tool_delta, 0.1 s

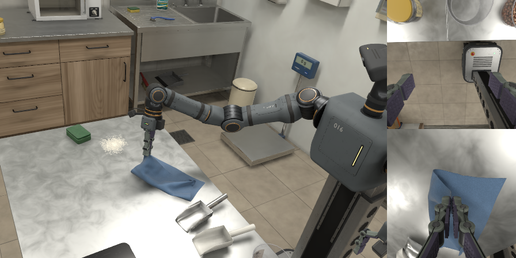R -66 813 1065, -5 97 -25, 41 25 88, 2. L 532 661 501, 0 100 0, -53 0 85, 106. Camera 900, 7 54 84, 99 -14 0

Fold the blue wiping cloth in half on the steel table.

R499518465521493499503 L500500500500500500500
